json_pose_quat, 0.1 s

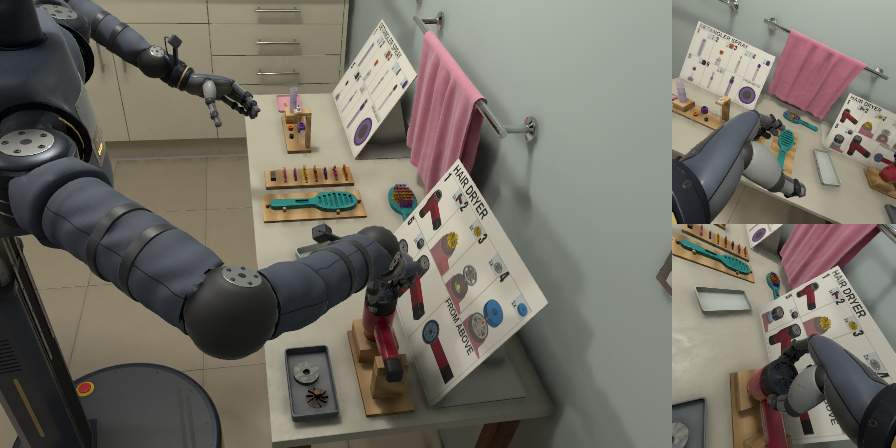R 568 -235 157, 0 -1 -100, 72 70 0, 52, tips 15 12 124, 24 79 125, 5 79 125, -10 42 56, -22 42 51. L 400 303 253, 35 -76 -54, -91 -41 0, 88, tips 15 5 124, 21 -98 126, 4 -98 125, -13 -99 122, -28 -99 105. Base. Camera 229 -886 909, 27 73 -63, 95 -30 6
{"right": {"position": [0.568, -0.235, 0.157], "rotation": [0.003, 0.390, 0.921, -0.002], "gripper": 0.052, "thumb": [0.015, 0.012, 0.124], "index": [0.024, 0.079, 0.125], "middle": [0.005, 0.079, 0.125], "ring": [-0.010, 0.042, 0.056], "little": [-0.022, 0.042, 0.051]}, "left": {"position": [0.400, 0.303, 0.253], "rotation": [0.260, 0.739, -0.476, 0.401], "gripper": 0.088, "thumb": [0.015, 0.005, 0.124], "index": [0.021, -0.098, 0.126], "middle": [0.004, -0.098, 0.125], "ring": [-0.013, -0.099, 0.122], "little": [-0.028, -0.099, 0.105]}, "base": [0.000, 0.000, 0.000]}

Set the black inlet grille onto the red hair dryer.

{"right": {"position": [0.567, -0.235, 0.156], "rotation": [-0.002, 0.491, 0.871, -0.003], "gripper": 0.037, "thumb": [0.019, 0.050, 0.114], "index": [0.023, 0.062, 0.122], "middle": [0.005, 0.059, 0.119], "ring": [-0.010, 0.043, 0.056], "little": [-0.021, 0.042, 0.051]}, "left": {"gripper": 0.089, "index": [0.021, -0.099, 0.125], "little": [-0.027, -0.099, 0.105]}}
